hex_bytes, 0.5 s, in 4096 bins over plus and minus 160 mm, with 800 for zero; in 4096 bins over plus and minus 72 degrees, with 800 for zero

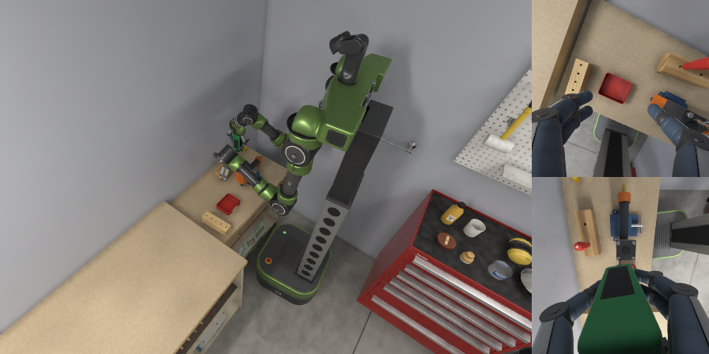R -66 1092 1167, 3 100 -1, 87 -3 -50, 36, tips 0 -26 144, 12 26 146, -12 27 146. L -122 1194 1039, -17 99 4, 26 0 97, 76, tips 0 47 146, 12 -46 147, -12 -46 147. Base. Camera 2218, 6 76 65, 100 -8 0

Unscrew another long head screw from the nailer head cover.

7D89BA835800800800D568008008008008008008008008007FB7FF7FC800800800657800800800800800800800800800800800800
